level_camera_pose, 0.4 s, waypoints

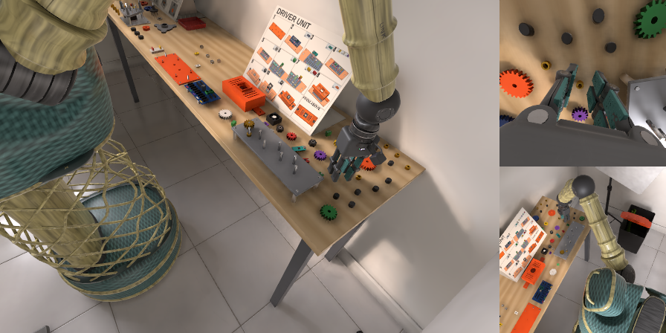R 299 531 461, 0 100 0, -99 0 -14, 29. Base. Camera 568, 5 75 66, 100 -7 0
R575633365500600500401500486029 B500500500

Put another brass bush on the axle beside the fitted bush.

R575637365
